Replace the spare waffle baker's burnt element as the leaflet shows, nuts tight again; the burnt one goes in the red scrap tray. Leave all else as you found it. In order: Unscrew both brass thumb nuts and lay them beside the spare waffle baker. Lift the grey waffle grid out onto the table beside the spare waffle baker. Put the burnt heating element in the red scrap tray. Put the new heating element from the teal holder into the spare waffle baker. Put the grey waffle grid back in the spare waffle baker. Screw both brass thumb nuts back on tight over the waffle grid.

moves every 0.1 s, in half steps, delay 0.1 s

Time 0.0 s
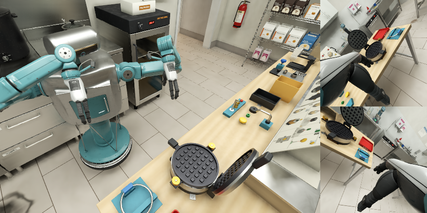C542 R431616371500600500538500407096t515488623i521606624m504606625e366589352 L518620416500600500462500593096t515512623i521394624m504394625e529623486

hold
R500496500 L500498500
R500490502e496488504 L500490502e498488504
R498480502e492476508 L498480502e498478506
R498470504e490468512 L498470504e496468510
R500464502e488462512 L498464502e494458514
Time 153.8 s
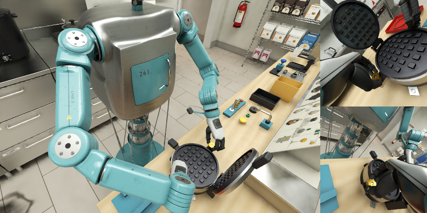C542 R522650317502600505549495587021t517528624i521563624m504566624e446588308 L566650356502600494478506597023t515473624i521436625m504436625e580608452

R504500496500600496500t501523492i499487495m500493497 L504502502498596502500t499491498
R504500496500592496500t501528489i499484494m500491497 L504502500498588502500t499493498i500503499
R504500496500588498500t502531487i499481493m500490496e440506509 L504502500500582502500t499492498
R506500496500586498500e451534527 L504502498500580502500t499490498i500505499m501504499
R506500496500584498500t501531487i498480492m501488496e463562545 L504502498500580502500t500486496i499507498m501506498
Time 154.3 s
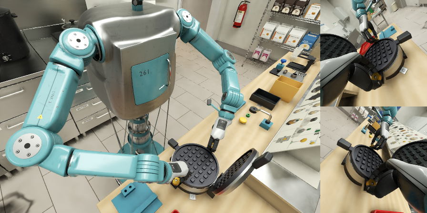C542 R523650317505600501598495521019t517529623i522562624m504565624e427591310 L566650356496600495555506583023t515474624i522436625m504435625e591593448

R504500496498590498500t501529489i498482494m501489497 L504500498500586502500t500484496i499508498
R504500494498598498500t501525491i498486495m501491497 L504500498500592500500t500485496
R504500492498604498500t501521493i499488496m500493498 L502500496500598500500
R502500490498610500500t501517495i498491497m500494498 L502500496500604500500
R500500490498616500500t500514496i499493498m500496499 L502500496500608500500t498487497
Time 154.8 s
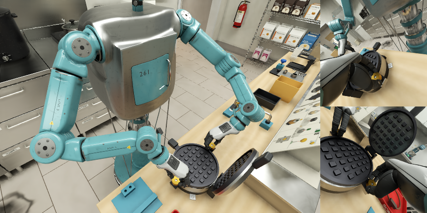C542 R524650317505600497578494437020t516528624i522562624m504565625e429610326 L567650357493600499599507514022t516473624i521436625m505436625e586590425

R498500490496616500500t500512497i499495499 L500502496500608500500
R498502492496608502500t499511498i499496499 L500502496502602500500
R496502494498598502500t498511497 L500500496502594500500t498488497i500507498m500505498
R496502496498566502500t498513497i499495499 L500500496502564498500t498489497i500506498
R496502498498528502500t498512497 L498500498500528498500
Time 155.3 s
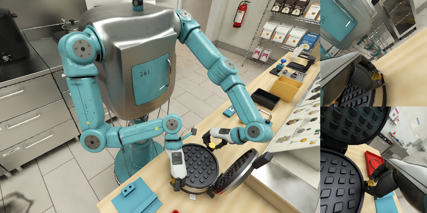C542 R524650316501600493500493400022t516527624i521563625m504565625e452621344 L567650356494600505577508436022t516473624i522436625m504435625e568582398

Rt498513496i499494498
Rt498512497 Lt498488497i499507498m500506498
Rt499511497i500494498 Lt499488497
R494500496500494502500t499505499i500498499m500498499 L498498498500496500500t499495499i500503499m500503499
R494498496500486502500t500499500i500500501m500501500 L496496498500490500500t500501500i501500500m500499500
R494496496500470502500i500501500 L496494498500474500500i500499500
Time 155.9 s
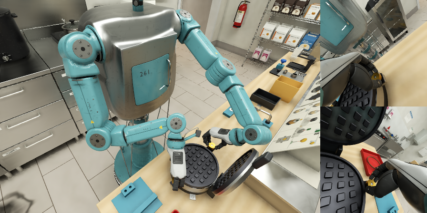C542 R524649316500600493499493400022t517527624i522563625m504565625e452621344 L567650356495600505576507436023t515473624i522436625m504435625e568582399

R496494498500450500500t498499500i500502500m500503500e449488463 L498492498500454500500t500502500i500498500m500498500
R498494500500424500500t498499499i500503499m500503500 L500492500500430500500t500501500i500498500m500497500e566516570
R500494500500402502500t498498499i500504500m500504500 L498494500500410500500t500503500i500496500m500496500e576524598
R500496502500388502500t498495499i500509500m500507500 L498496502500398500500t500506500i499492500m500493500
R500498502502384500500t499494500 L500498502498394502500i499493500m500494500
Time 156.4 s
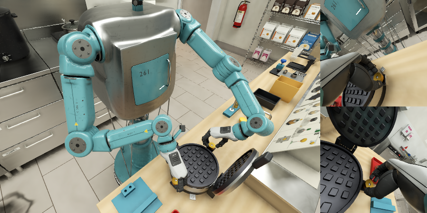C542 R523648316503600493557493418031t516523624i522567625m504569625e433614330 L566648356494600502599506489031t515477625i522432625m504431625e584588419

R498498504502386500500t499497500 L502498502498394502500
R498500504504388500500 L500500500498396502500
R498500500504396498500 L500502500498404500500e522508592
R498498496502406498500 L498502500498412500500e510508574
R498498496502412498500 L496502500498418502500e487534562
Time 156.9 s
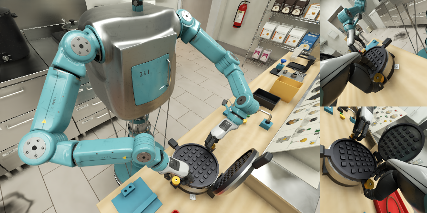C542 R523648317505600499600495502041t515518624i522574625m504574625e425595313 L567648356496600496569506573041t515481624i521426625m504426625e592592445

R500498498502412498500 L498500500498418502500e471552551
R502498498502410498500 L500502502500416500500
R502496498502404498500 L502500500500410498500
R502498500502396500500 L500500498498402498500
R502498500502390500500 L502500498498396498500
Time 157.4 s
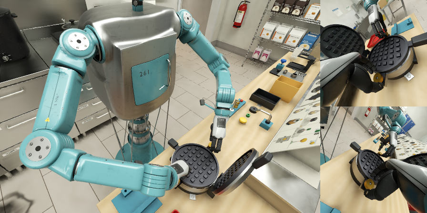C542 R523648316504600504565494576041t515518624i522574625m504574625e443591309 L567648356500600494497506600041t515481624i521426625m504426625e582606453

R502498498502388500500e626474505 L502502498500394500500
R500500498500388502500 L502502498500392500500
R500502496498390502500e625464527 L500504498502392498500
R502506496498394502500 L498508500502398498500e420524420
R502508496498402500500 L498512500502408498500e432510422
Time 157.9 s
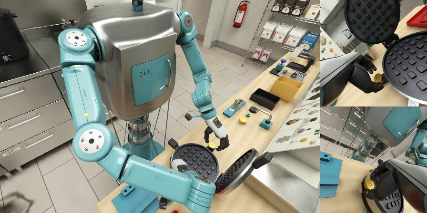C542 R523649316498600507469493595041t515518624i522574625m504574625e474584315 L567648356505600495416507553041t515481624i521426625m504426625e560619439

R502508498498428502500 L498512500502432498500
R502504498498464502500 L498506500504466498500
hold
hold
hold
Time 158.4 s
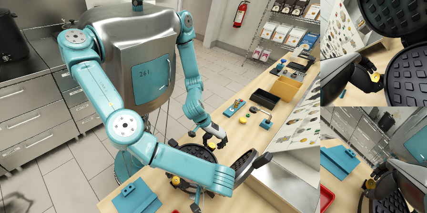C542 R523650316495600505433493573041t515518624i522574625m504574625e483583319 L567650356507600499402507516041t515481624i521426625m504426625e553620431

Rt500505500i500495500m500495500 Lt500494500i500505500m500505500
R500500500t500511500i500490500m500490500 Li500510500
Rt501511499i499494499m500497499 Lt500494500i500507500m500505500
Rt500499500i499500500m500499500 L500500500t500495500i500505500m500505500
Rt500497500i500498500m500497500 Lt499500500i500502500m500505500
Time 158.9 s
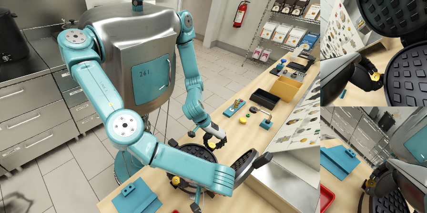C542 R523650316495600505433493574027t515526624i521567625m504569625e483583319 L567650356507600499402507517028t515476625i521434625m504432625e553620431

Rt501515496i500490498m500494499 Lt500489497i500507498m500503499
Rt503534487i499477492m500488496 Lt502476492i499514495m500505497
Rt506545477i499471486m501485493 Lt503472490i499517494m500506497
Rt505542478i499473487 Lt503473490
Rt505542479i499472487m501484493 Lt504470489i499519493m500506498
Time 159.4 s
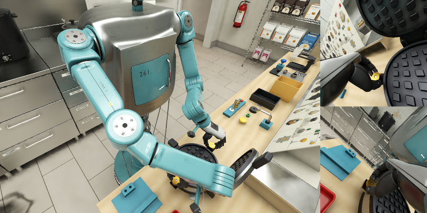C542 R523650316495600505433493574020t516529623i520563624m504565624e482583319 L567650356507600499402507517022t515473624i521436625m504436624e553620431

R500500502500514500500t505539481i500474489m500485494 L502498500498514500500t504468487i499521492m500507497
R500500502500538500500t504534485i499478491m500487495 L504498500498536500500
R500500504500566498500t503528489i498483494m500490497 L504498500500564500500t504472490i500518494m501505498
R502502504500592498500t501523492i501486495m501493497 L504498498500588500500t503476492i500516495m501504499e576482570
R502502504502606500500t500519494i500489496m501494498e393522462 L502498498500602500500t503479493i499514495m501503499
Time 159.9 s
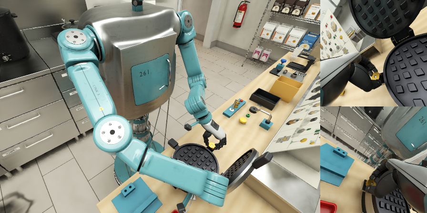C542 R523650316498600505472494596020t516529623i521564625m504565625e471586314 L567650356506600497417507556022t515473624i522436625m504436624e562618441

R502502502502612500500t500516496i500490497 L502498498498608500500t503481494i499511496m500502499
R502502502502614498500t500514496i499492498m500495498 L502500498498610500500t502484496i499510497m500501500
R502502500500614498500i499493498 L500500498500610502500t502485496i500509497
R502504500500608498500i499492498e386506497 L500500498500604502500t502483495i499511497
R502504498500600498500t500520494i499489496m501494498 L500500500498598502500t502481494i499512496m500502499
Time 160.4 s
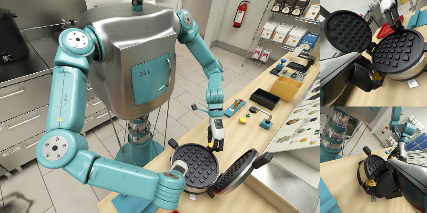C542 R523650317503600504567495574021t516528624i522564625m504565625e439590309 L567650356501600494500506600023t515474624i521436625m504436624e584603453

R502504498500596498500t500525492i499485495m501492497 L500500500498592502500t503477492i499514495m500503498
R502504498500592498500t501526491i499484494m501491497e436522521 L502500500500588502500t503474491i500517494m500504498
R502504500500588498500t501527490i498483494m500490497e451558547 L502500498502586502500t503472490i500518493m500505498
R502504498500592498500i498484495e469574563 L500500498500590502500t503470489i499521492m501506498
R504504496498600498500t502525491i498486495 L500498498500594502500i499520492
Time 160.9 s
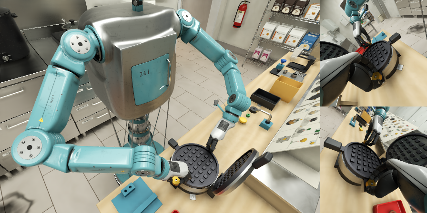C542 R523650317506600500600494499021t515529624i521563625m504565625e424599317 L567650356495600496573506568022t515472624i521435625m504436624e591592442

R504504494498604500500t502522493i499487496m500492497 L500500498500598502500t503473490i499519493m501504498
R502504494498610500500t501519495i499489497m501493498 L500500498500604500500t503475491i500517494
R500504492498614500500t500516495i500492497m501495498 L500500498500608500500t502478493i499515495m500503499
R500502492496616500500t500513497i500493498m501496499 L500500500502608500500t502479493
R498502494496610502500t500511497i500495498m500497499 L500500500502604498500t502480494i499514495m500503499
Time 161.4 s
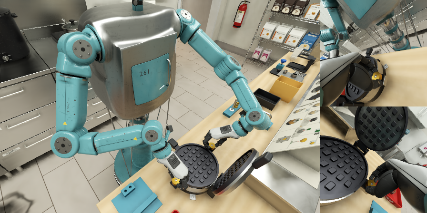C542 R524650317505600495553493415022t515527624i522563625m504565625e436618338 L567650356492600501598508480022t515472624i521435625m504436624e580587413

R498502494498602502500t500512497m500496499e599528562 L498500500502596498500t502481494m500503499
R496502496498578502500t500514496e579508530 L498498500502574498500t502482494
R496502498498540502500t500517495i499492498m500495498 L500498500502538498500
Rt501520494i499490497m500494498 L500498502502512498500t502479493i499515495
Rt501521494i499489497 Lt502477492i499517494m500504498
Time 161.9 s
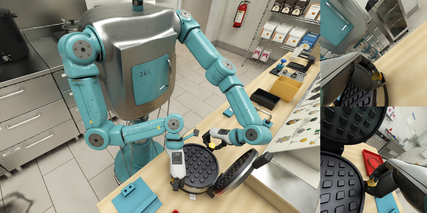C542 R524650316501600493500493400022t516527624i522563625m504565625e452622346 L567650356494600504575507434022t515472624i522435625m504436624e567581398

Lt503475491i499518493m500505498
R496500498498496504500t500511497i499494498m500496498 L498498500502498498500t502486496i499510497m500503499
R496500496498490504500t500501500i500499500m500499500 L498496500502492498500t501499500i500501500m501500500
R496498496500478502500t500499500i500501500m500501500 L500494500502478500500t500501500i500499500m500499500
R498494498500458500500t499499500i500502500m500502500 L500492502500460500500t500501500i500498500m500498500
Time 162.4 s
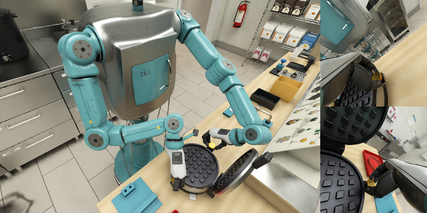C542 R524649316501600493508493401024t517525625i522563625m504565625e450622345 L567650356494600505579508440025t515474624i522434625m504435624e569582399

R498494500500434500500t499499500i500503500m500503500 L498492500500438500500t501501500i500498500m500498500
R498494500500408502500t498499499i500503500m500504500e414468436 L498492502500416500500t501502500i500497500m500497500e576526592
R498496500500394502500t498495499i500508500m500508500 L498494502500400500500t501506500i500494500m500493501e575528612
R498496502500388500500t498494499i499508500 L500498502500394500500t500506500i499494500m500493501
R498500504500386500500t499495500 L500500500498392502500t500504500
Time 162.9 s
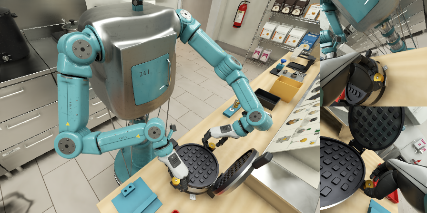C542 R523648316505600495577493437037t516520624i522571625m504573625e430612329 L567648356494600500599506512037t515480624i522428625m504428625e586589424

R498500504500386500500t499499500 L500500500498392502500
R496500500502390500500i500501500 L500500500498396500500i500499500m500499500e526512603
R496500498502398500500 L498502500498404500500
R498500496502404500500 L496502500498410502500e492532570
R500498496502406500500 L498500500498412502500
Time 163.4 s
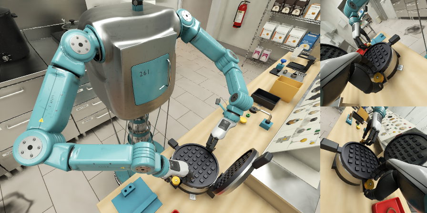C542 R523648317505600501596495527041t515519624i521574625m504574625e427594312 L567648356497600495551506586041t515481624i521426625m504426625e591594448

R500498498502404498500 L500500500498410500500e467550541
R502498500502398498500 L500498498498404498500
R502500500502392500500 L500500498498398498500
R500500500500388502500 L502500498498394498500
R500500500500388502500e626470505 L502500498498392498500
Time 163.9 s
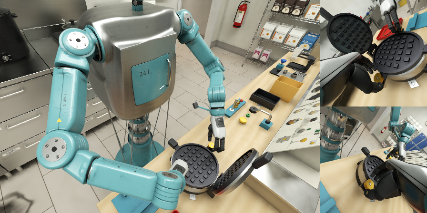C542 R523648316503600506534494594041t515519624i521574625m504574625e450591310 L567648356502600494466507594041t515481624i521426625m504426625e577610452

R500500500500388502500 L500502500500392498500
R500502498498390502500 L500504500500394498500
R500506498498396502500 L498508500502400498500e418524422
R500510498498404502500 L498512502502408500500
R502508498498434502500 L498508500502438498500
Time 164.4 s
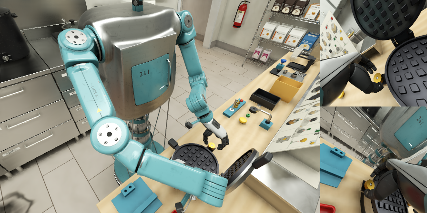C542 R523649316497600506443493582041t515519624i521574625m504574625e479584318 L567649356506600497404507528041t515481624i521426625m504426625e556620434

R500504498498472502500 L496504500502474498500
hold
hold
Rm500499500 Lt500499500m500501500
Rt500506500i500494500m500494500 Lt500493500i500506500m500506500
Rt500511500i500490500m500490500 Lt500495500i500505500m500504500
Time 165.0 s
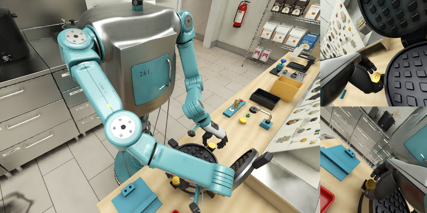C542 R523650316495600505433493574040t515519624i521574625m504574625e482584319 L567650356508600498402508517040t515481624i521426625m504426625e553620431

Rt501508499i500495499m500498499 Lt501485497i499509498m500504499
Rt500498500i499500500m500499500 Lt500499500i500501500m500502500
R500500500500498500500i500498500m500497500 Lt500503501i500503501m500504501
Rt502517496i500489498m500493499 L502500500i500497501
Rt504536487i499477492m501488496 Lt500497500i500501500m500501500
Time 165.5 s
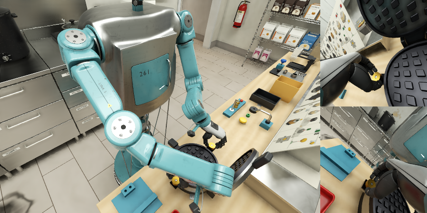C542 R523650316495600505433493574029t515523624i521567625m504566625e482584320 L567650356508600499402508517029t515476624i521433625m504433625e553620431

Rt506546477i499471486m501485493 Lt502475493i499514496m500507497
R500500502t505542479i499474487 Lt504458482i499526490m500513494
Rt505540480i499473488m500484493 Lt505455478i499528488m500515494
Rt504537483i500476490m500486494 Lt505459480i499526489m501512495
R500500502500502500500t503531487i499480492m501489496 Lt505462482i499524490
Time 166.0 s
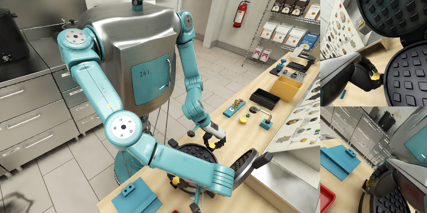C542 R523650316495600504433494574019t516529623i522562624m503564624e482584320 L567650356507600499402507517021t515472624i522436625m503436624e552620431

R500500504502518500500t502525491i496487495m501491497 L504498502500516500500t504467486i499521492m501510496
R500500504502542500500t501518495i495493498m501493498 L504500502500540500500t501473490i502517494m501508497
R502500504500572500500t501513497i498495499m501495499e443510469 L504500498500570500500t499478493i499512496m500506498
R502500504500598498500t500510498i499496499m501496499 L504500498500592500500t498483495i500509497m500504499e580480572
R504502504500610498500t500507499i499497499m501497499 L502500500500604500500t497486496i499507498m500503499
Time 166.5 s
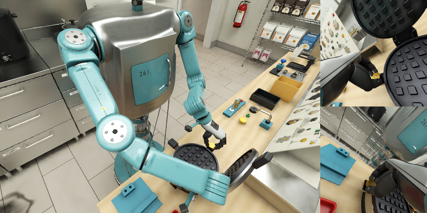C542 R522650316497600505466494594021t516528624i522563625m504565625e470586314 L567650356506600497415507551021t517472624i521436625m504436625e563618442

R504502502502612498500t499505499i499498499m500498499 L502500500500608500500t497488497i499505499m501502499
R504502500502614498500t499506498m500497498 L502502500500610502500t498488497i499504499
R504502498502614498500t499510498i499495499m500496499 L502502500500610502500t499486496i500506498m501504499
R504502498500608498500t500515495i499491497m500494498e390506497 L504502500500604502500t500482495i500509498m500505499
R504502496500600498500t501523492i499486495m500491497 L504500500498596502500t500479494i500511497m500506498
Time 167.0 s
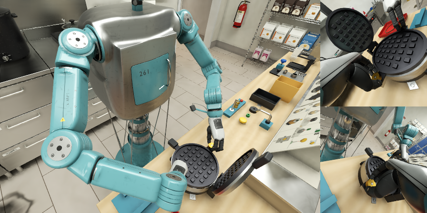C542 R522650317503600504562494578022t516527624i521563625m504565625e438592310 L566650356501600494496506600022t516473624i521437625m505435625e585603453

R504502496500594498500e424504510 L506500500498588502500t500477492i499512496m500507497
R504502496500590498500t500523492i499486495m500491497e441524525 L506502498500584502500t499478493i499510496
R504502496500588498500 L506502496500584502500t499481494i499509497m500506498
R502502496498590498500t500522493i499487496m501491497e471548543 L504502496500588502500
R502502494498594498500t500520494i500488497m501491497 L504500496500592502500
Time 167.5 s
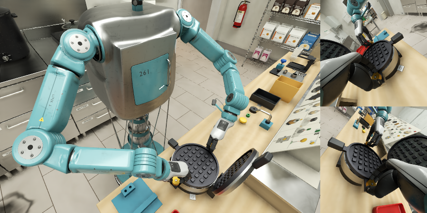C542 R523650317506600500600494506020t516528624i521562624m504565625e424598316 L566650356495600496569506573021t517472624i521436625m504435625e591593442

R502502494498602498500t500518495i500490497m501492497 L502500496498596502500
R502500492498608500500t500515496i499491497m500494498 L502502496498602500500t498482495
R502500492498614500500t500512497i499494498m500495498 L502502496500606500500
R500502492498614500500t499510497i499495498 L500502496502608500500
R498500494498610500500t499510498i499496499e596546572 L500502496502604500500t498484495
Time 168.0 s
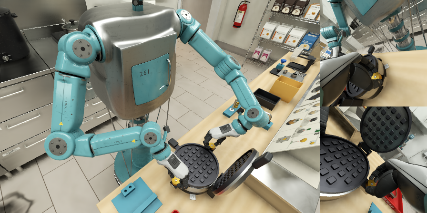C542 R524650317504600495561494421022t516527624i521563625m504565625e437618336 L567650357493600501599507490021t516471624i521436625m504435625e580587414

R498500494498600500500i499495499 L498502496500598500500
R496500496498576500500t499516496i499492498m500494498 L498500496500574500500t497485495i499509497m501506498
R496500498498538502500t499517495 L498500498500538498500
Rt499515495 L496500498500512498500
Rt499513496i500493497m501495498 L496500498t498483495i500511497
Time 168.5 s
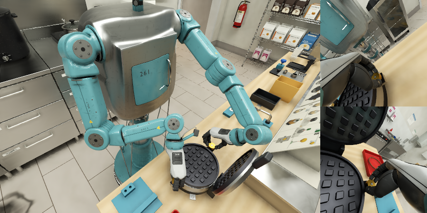C542 R524650316500600493500493400021t516527624i521563625m504565625e452622346 L567650356495600505575507434022t515471624i521436625m504435625e567582398

Rt498511497i500494498 Lt499481494i500511496m500508497
Rt499513497i499493498 Li500512496
R496500498500496500500t499507498i499496499m500497499 L496500498500498500500t499489497i499506498m500504498
R496498498500490500500t500501500i500499500m499500500 L496498496500492500500t500499500i499500500m501500500e508492502
R496496496500476502500t500499500i500501500m499501500 L496494496500478500500t500501500i499499500m500499500
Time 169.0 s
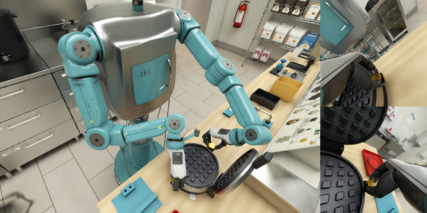C542 R524650316501600493501493400022t516527624i521563625m504565625e451622346 L567650356495600505576507435022t515472624i521436625m504434625e568581398

R496494498500456502500t499499500i500502500m500502500 L496492496500460500500t500502500i500498500m500499500
R498492498500432500500t498499500i500502500m500503500e431482454 L496492498498438502500t500502500i500499500m500498500
R498492500500408500500t498499500i500503500m500503500e410468434 L498492500498416500500t500502500i500498500m500497500
R498494500500392500500t498494499i500509500m500508500e404450422 L500494502500400500500t500507500i500493500m500493500
R500498504500386500500t499494499 L498498502500394502500
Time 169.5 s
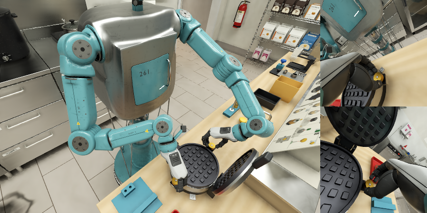C542 R523648316503600494554493416030t516523625i521566625m504568625e434615333 L567648356494600502598506483029t516475624i521432625m504431625e584585417

R500500504502386500500t499496500 L498500500498394502500t500505500
R498500504502388500500t500500501 L498500500498396502500
R498498502502394498500i500501500 L500500500498400502500e528504597
R498496500504402498500t500501500 L500502502498408500500
R498496498504408498500 L498502502498414500500e505514564
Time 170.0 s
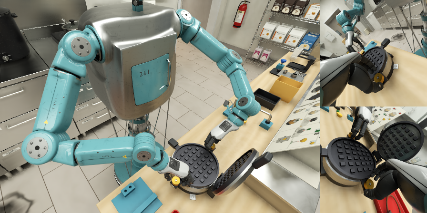C542 R523649317505600499600495499041t515519625i521574625m504574625e425596315 L567648356496600496572506569040t515481624i521426625m504426625e594588443

R498496496502410498500 L496500500498416502500e485540554
R500496498502410498500 L498500500498416502500
R502496500502406498500 L500500500500412500500
R500498502502398500500 L500500498500404500500
R500498500502392500500 L502500496498396498500
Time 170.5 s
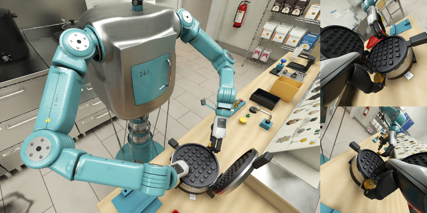C542 R523648316504600504567494574041t515519624i521574625m504574625e442592310 L567648356499600494501506600040t515481624i521426625m504426625e587600452

R502498500500390500500 L502502498498394498500
R502498500500390500500e626464511 L500502500500392498500
R500500498500388500500 L500504500502392498500
R500504496498392502500 L500508500502396498500
R502510498498402502500 L498512502502406498500
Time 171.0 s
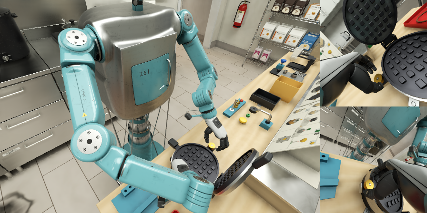C542 R523648316499600507472493596041t515519624i521574625m504574625e473585315 L567648356505600495418507557040t515481624i521426625m504426625e565616439

R502510496498422502500 L496512502502426498500e441512437
R500506498498456500500 L496508502502460498500
R500502498
L498500500502498500500
hold
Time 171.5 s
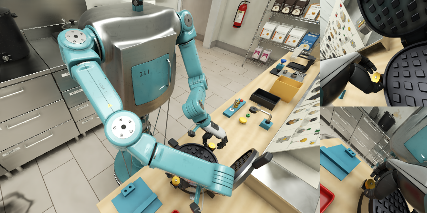C542 R523650316496600505432493573041t515519624i521574625m504574625e482584319 L567650356508600498402508517040t515481624i521426625m504426625e557618430

hold
Rt500504500i500496500m500496500 Lt500495500i500503500m500504500
Rt500510500i500490500m500490500 Lt500490500i500509500m500510500
Rt501509498i499495499m500497499 Lt500491499i500505500m500503500
Rt499500500i500499500m500499500 Lt499500500i500499500m500501500
